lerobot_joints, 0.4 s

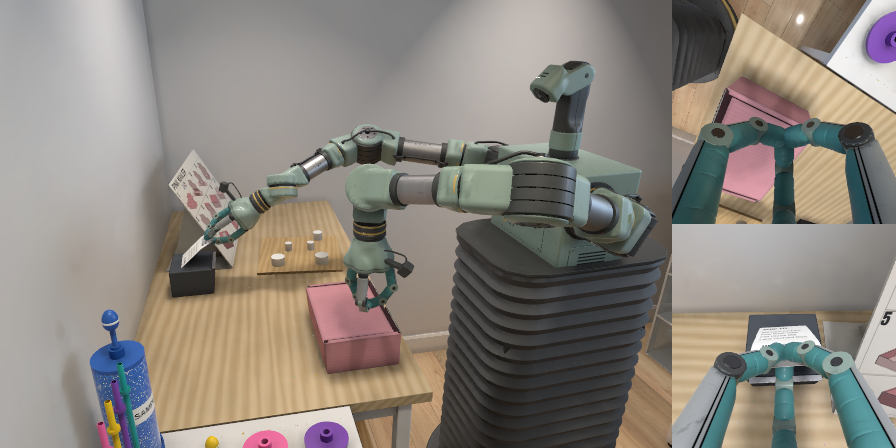R joints 101 31 -123 60 -132 34 -2, 824 -320 146, 84 -8 -54, -34 -85 -40, 0, tips 0 -6 147, 7 4 146, -7 4 147. L joints 118 29 -116 91 -94 93 85, 530 159 168, 0 0 -100, 53 85 0, 0, tips 0 7 132, 5 -2 133, -5 -3 133. Torso joints 306. Base. Camera 781 949 677, -22 -90 -38, -97 23 -1
{"right_j1.pos": 100.8, "right_j2.pos": 30.6, "right_j3.pos": -123.2, "right_j4.pos": 60.5, "right_j5.pos": -132.2, "right_j6.pos": 34.3, "right_j7.pos": -1.7, "right_grip.pos": 0, "right_thumb_x.pos": 0.0, "right_thumb_y.pos": -6.2, "right_thumb_z.pos": 146.7, "right_index_x.pos": 6.5, "right_index_y.pos": 3.6, "right_index_z.pos": 146.0, "right_middle_x.pos": -7.0, "right_middle_y.pos": 4.4, "right_middle_z.pos": 147.3, "left_j1.pos": 117.6, "left_j2.pos": 28.6, "left_j3.pos": -116.4, "left_j4.pos": 91.4, "left_j5.pos": -93.9, "left_j6.pos": 93.0, "left_j7.pos": 85.0, "left_grip.pos": 0, "left_thumb_x.pos": 0.0, "left_thumb_y.pos": 6.7, "left_thumb_z.pos": 132.3, "left_index_x.pos": 5.2, "left_index_y.pos": -2.2, "left_index_z.pos": 132.9, "left_middle_x.pos": -5.0, "left_middle_y.pos": -2.7, "left_middle_z.pos": 133.1, "t1.pos": 305.8, "forward.pos": 0.0, "left.pos": 0.0, "turn_left.pos": 0.0}

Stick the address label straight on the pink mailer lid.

{"right_j1.pos": 105.7, "right_j2.pos": 29.9, "right_j3.pos": -125.3, "right_j4.pos": 59.6, "right_j5.pos": -123.4, "right_j6.pos": 35.1, "right_j7.pos": -8.6, "right_grip.pos": 0, "right_thumb_x.pos": 0.0, "right_thumb_y.pos": 3.8, "right_thumb_z.pos": 141.7, "right_index_x.pos": -4.4, "right_index_y.pos": -2.5, "right_index_z.pos": 139.0, "right_middle_x.pos": 7.0, "right_middle_y.pos": -4.6, "right_middle_z.pos": 138.3, "left_j1.pos": 117.7, "left_j2.pos": 28.6, "left_j3.pos": -116.4, "left_j4.pos": 91.4, "left_j5.pos": -93.8, "left_j6.pos": 93.1, "left_j7.pos": 85.0, "left_grip.pos": 13, "left_thumb_x.pos": 0.0, "left_thumb_y.pos": -10.6, "left_thumb_z.pos": 117.1, "left_index_x.pos": -18.8, "left_index_y.pos": 10.5, "left_index_z.pos": 107.1, "left_middle_x.pos": 18.7, "left_middle_y.pos": 10.5, "left_middle_z.pos": 107.3, "t1.pos": 305.3, "forward.pos": 0.0, "left.pos": 0.0, "turn_left.pos": 0.0}
